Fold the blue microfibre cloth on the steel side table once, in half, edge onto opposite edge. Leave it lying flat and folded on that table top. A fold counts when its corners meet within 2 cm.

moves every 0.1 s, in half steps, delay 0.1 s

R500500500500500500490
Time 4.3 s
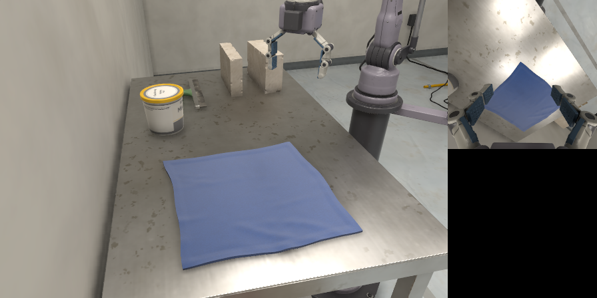C531 R541566437499600500583501444106

R495506484498506502500
R488512459496514506483
R480520435494518508500
R474526417492520508489
R471530409492520508500
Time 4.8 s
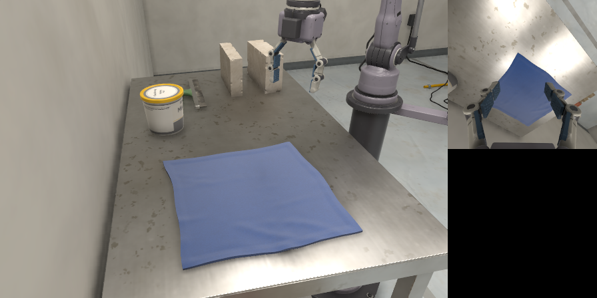C531 R538569427495600497577502436083

R471532407495520510490
R473532407495520510500
R473532407492520508490
R471532409492520508500
R471534409492520508490
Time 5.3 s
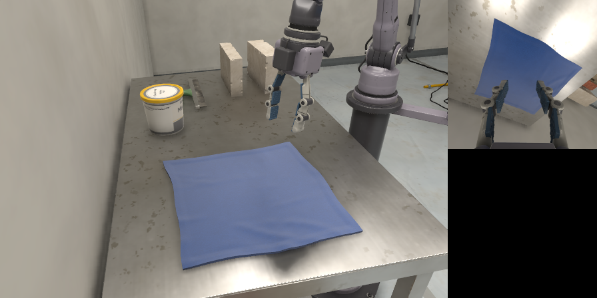C531 R530578402486599493563504422056

R473536409493520510500
R473538409493520510490
R473540411492520508500
R471542413492520508497
R473544413493520510500
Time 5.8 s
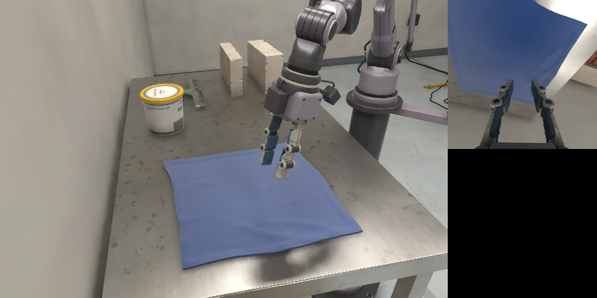C531 R523589377476597491547503412034

R473548415493520510500
R476550421492520508500
R478552429492520508500
R483548443494518508500
R488540459496514508500
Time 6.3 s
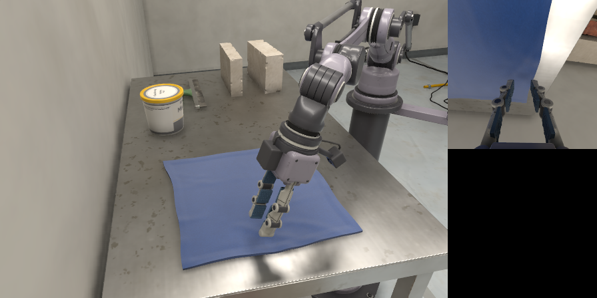C531 R517602356467594491529501404033

R491526476496508504500
hold
hold
hold
R502502498
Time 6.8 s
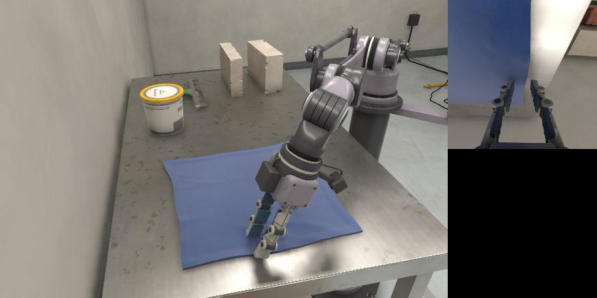C531 R515606352464593491524500403033

R502506496500500502500
R502508494
R502508492
R502508492
R502510496
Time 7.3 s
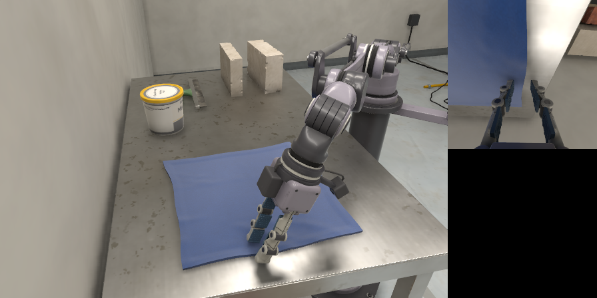C531 R515608351463592491524500403033

R500510498
R500512498
R500500500
hold
hold
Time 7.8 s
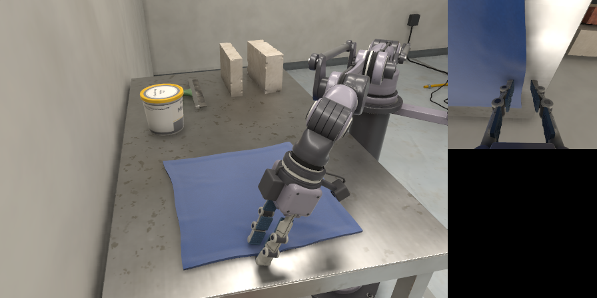C531 R516609350463592491524500403033

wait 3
R500502498
hold
R498504498
hold
hold
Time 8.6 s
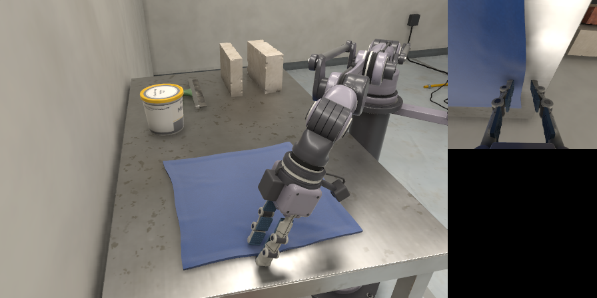C531 R516609350463592491524500403033

R498502498500500500497
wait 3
R498502500
hold
hold
R498502500500500500496
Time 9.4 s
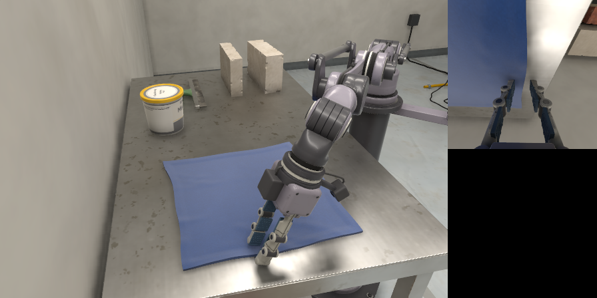C531 R515609350463592491524500403030

hold
R498504502
hold
hold
R500502500498500500500
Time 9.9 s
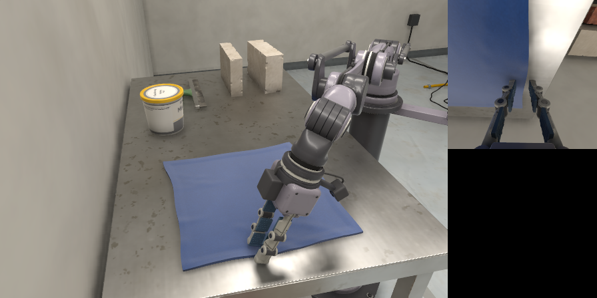C531 R515609351463592491524501403026

hold
hold
hold
hold
hold
R498504500500500500495
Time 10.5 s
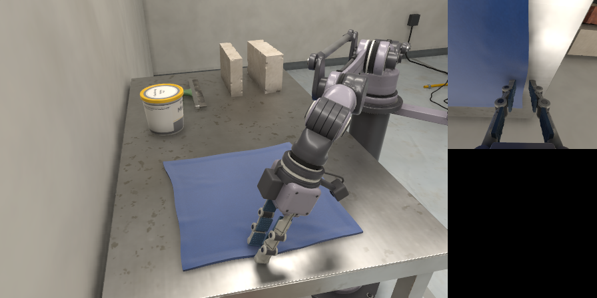C531 R515609351463592491524500403026

R498504502
R498504504500500500490
R498504504
R498504504500500500493
R496504506
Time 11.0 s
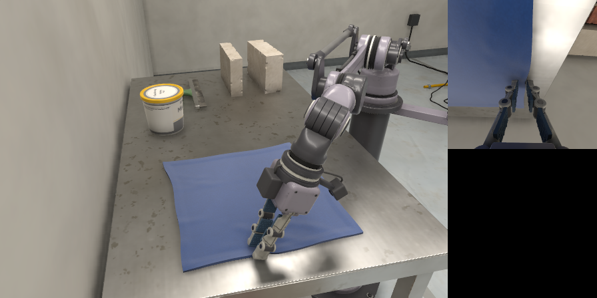C531 R515609352463592491524500403013

R498504504500500500497
R496506506
R498504504
R498504506
hold
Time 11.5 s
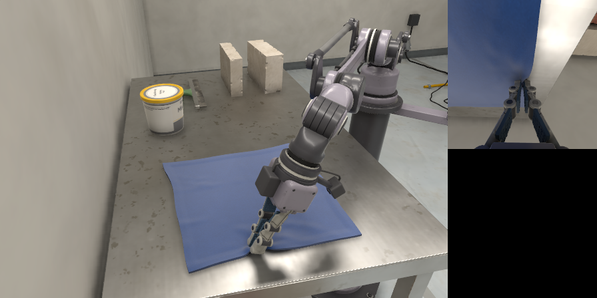C531 R515609353462592491524500403004

hold
R498504502
hold
hold
R496502506486500495500
R497498510474500491500
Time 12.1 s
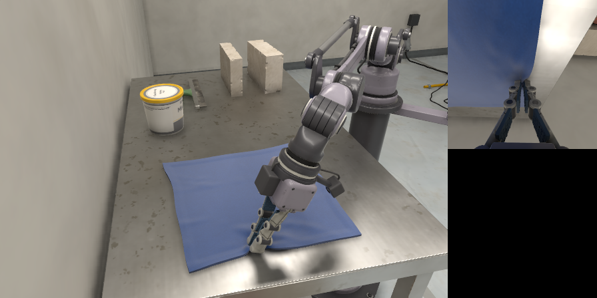C531 R514609353462592491524500403004

R495494514468500492500
R497490514464500492500
R497492516464500492500
R497494514463500490500
R497494516463500490500
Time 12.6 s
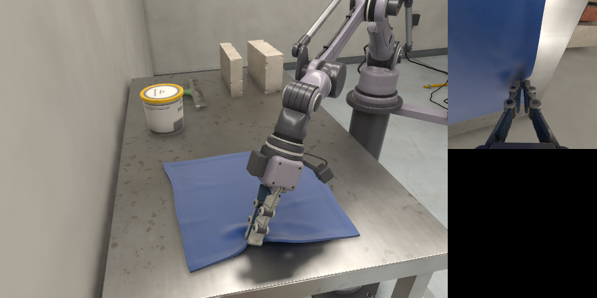C531 R514608357469588464523470407004

R495494518463500490500
R497496518464500492500
R495500520464500492500
R493500522463500490500
R491500526463500490500
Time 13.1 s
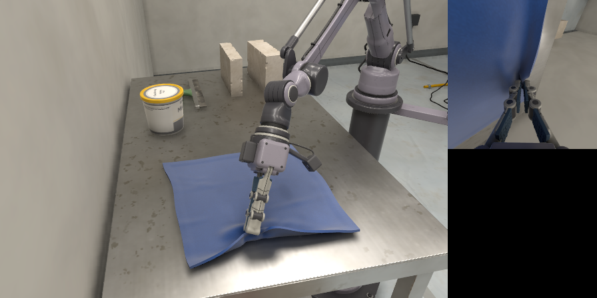C531 R513607361475575439520442421004

R492502530464500492500
R492502534468500492500
R490500539480498495500
R488500543492498498500
R489500549
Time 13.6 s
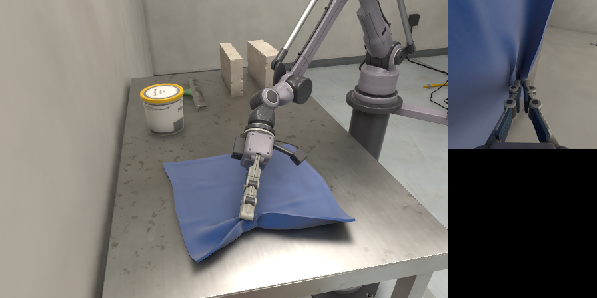C531 R510607370481553418514418444004

R489498551
R492498532
R499500510
hold
hold
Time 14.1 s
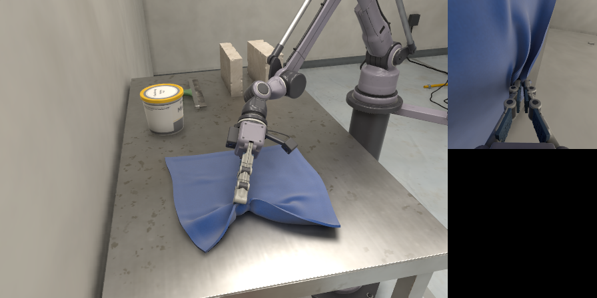C531 R508607380481553417514418445004

R505498478508500502500
R512496455516500503500
R517498437524500505500
R516498433530500508500
R518498433535500510500
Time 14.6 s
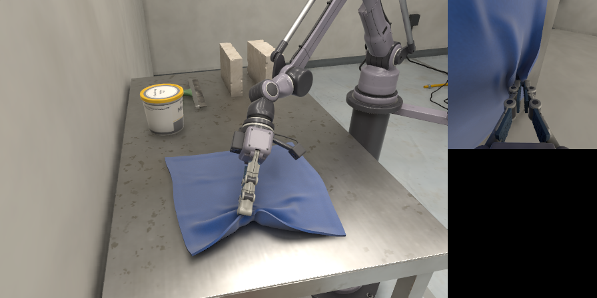C531 R510606372480561423516425436004

R519500439536500508500
R521502449536496508500
R522504463534492506500
R515502479520494505500
hold
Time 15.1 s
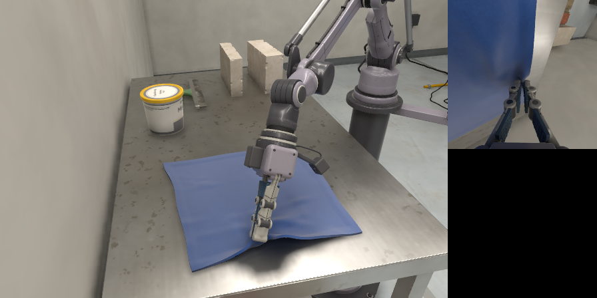C531 R516606356477582448524453415004

R500500500500500500500
hold
R502502500502500500500
R512502499512492499500
R524502499522486501500
R526502501524484501500
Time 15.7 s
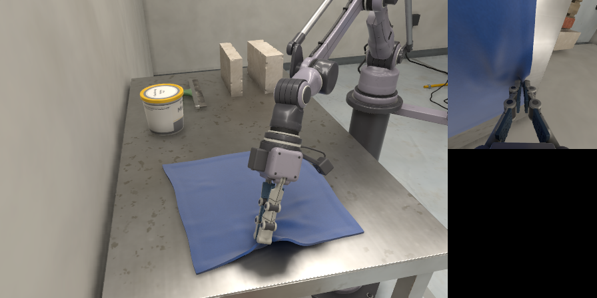C531 R518607356479585453527459413004

R524502505520486499500
R522502507516488499500
R524502505518488499500
R530502506524486499500
R535502510530484500500
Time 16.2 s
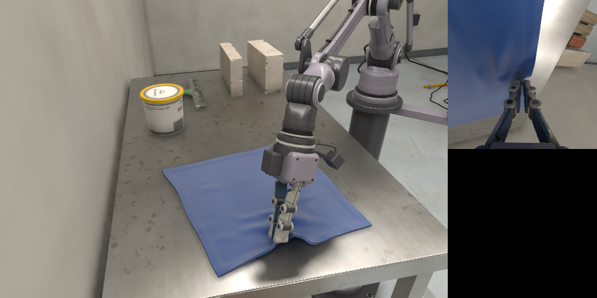C531 R524607357483592465537473411004

R535504510532482500500
R528504508532484500500
R514504505520492501500
hold
R498500500502500500500
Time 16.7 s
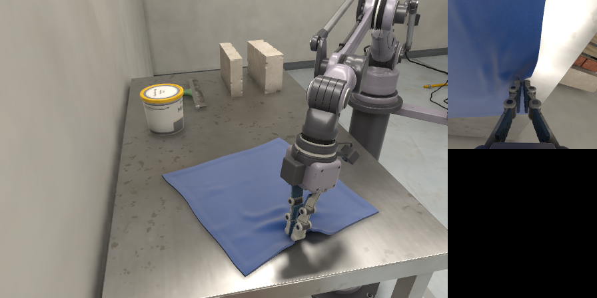C531 R531608359486598488549496413004

hold
hold
R502500496500500500512
R502500492502500500529
R503498484504500500500
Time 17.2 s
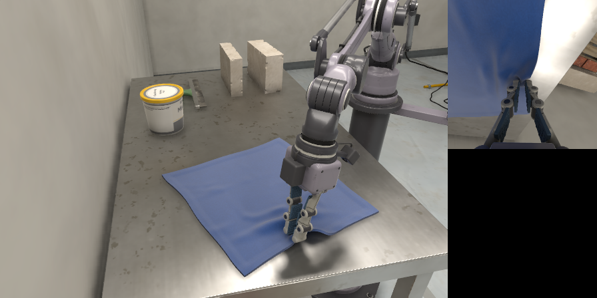C531 R531608358486598488549497413020

R503496478504502498500
R505496476504502498500
R503496480504502500500
hold
R500500498
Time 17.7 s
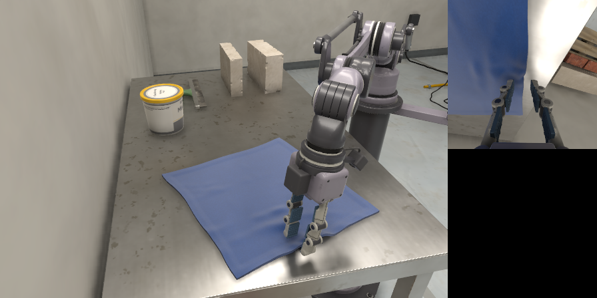C531 R532607353487599492548500412033

hold
hold
hold
R498504500
R496508502
R496512504
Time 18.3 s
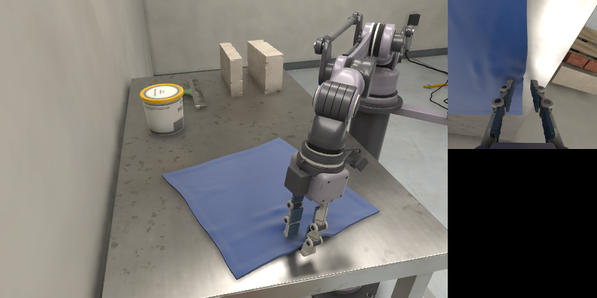C531 R532607353487599492547500412033

R496510504
R496510502
R498510500
R500500500
hold
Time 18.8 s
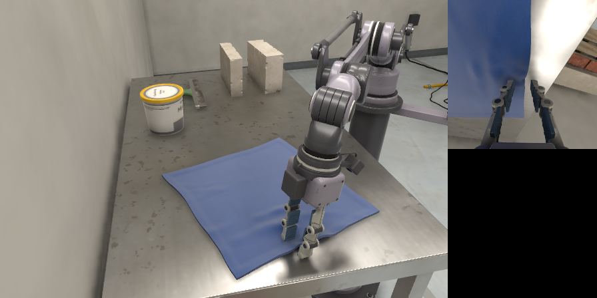C531 R531609354487599492547500412033

hold
hold
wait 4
R502504500500500502493
R500504502
R500504504500498500488
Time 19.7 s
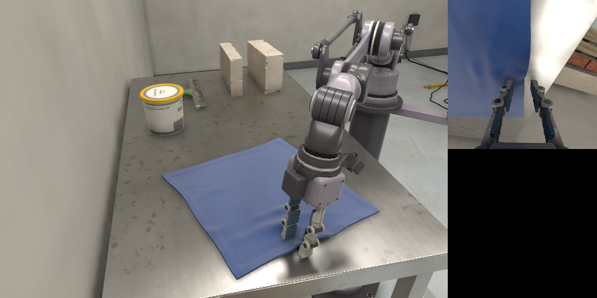C531 R531609354486599493547500412032

R496504506
R496504506498500500492
R496504506
R498504504500500500496
R496504506
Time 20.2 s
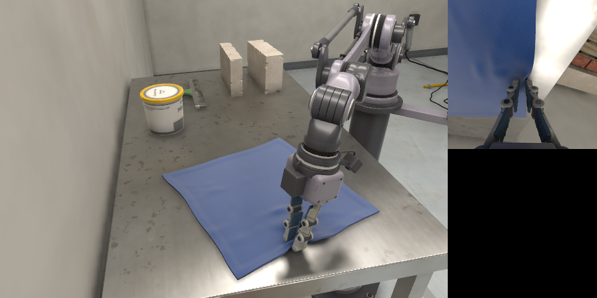C531 R531609355485599492548500412012

R496504506500500498495
R494506506
R496504506500500500500
hold
hold
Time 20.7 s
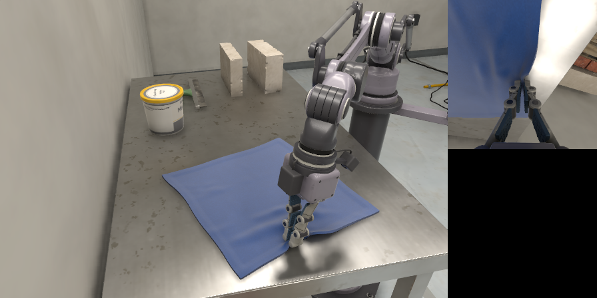C531 R530609357486599492548500412004

hold
R494500506488500495500
R493496510475500487500
R491492513469500482500
R493490512467500482500
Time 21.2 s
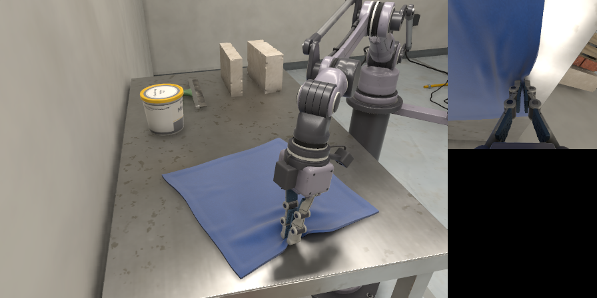C531 R529609358490598484548490413004

R493490514467502482500
R495492512467500482500
R493494514467500482500
R491496517467500482500
R491496517467500482500
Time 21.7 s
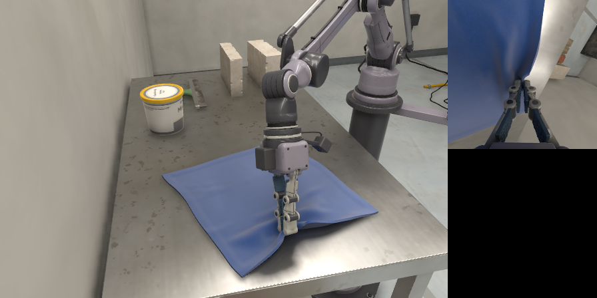C531 R527607362506589455543457421003

R491498519465500482500
R487500521465500482500
R485502525467500482500
R485502527469500482500
R484502531469500484500
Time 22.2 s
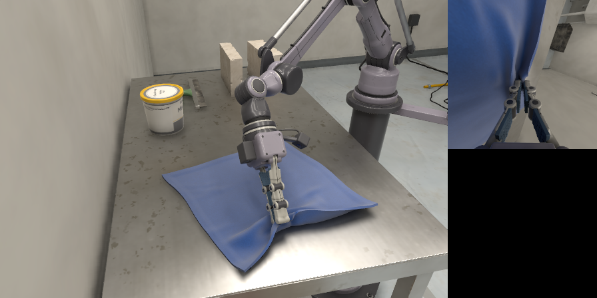C531 R524607367519569430534429438003

R480500535479498489500
R478500541
R476500545
R476498545
R484498529
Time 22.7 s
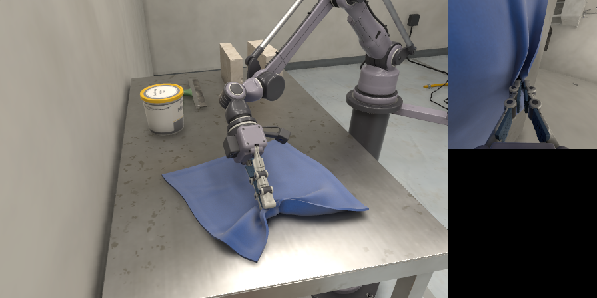C531 R519607377525556421528418450003

R495500510
hold
hold
R511498479506500504500
R522496459514500507500
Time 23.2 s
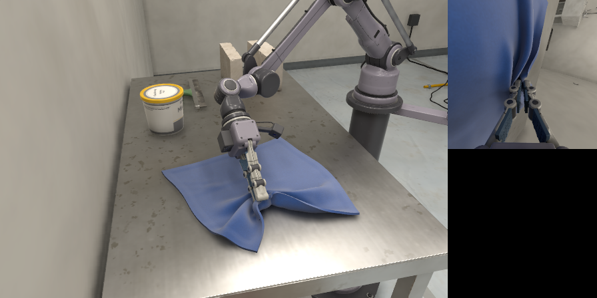C531 R517607381524557422528418449003

R531496442523500513500
R533496438529502516500
R535498438533502518500
R531500444533500518500
R526504453533500518500
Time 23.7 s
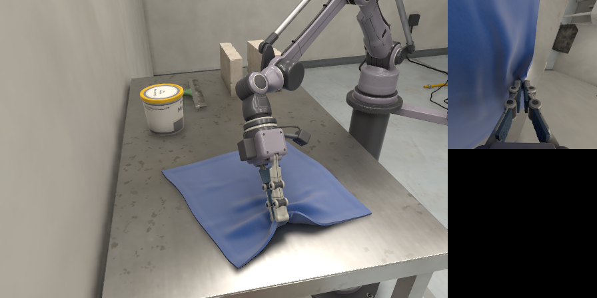C531 R525606365515577438538438432003

R520506463533500518500
R514508471533500518500
R511508481531500516500
R506506492519502511500
hold
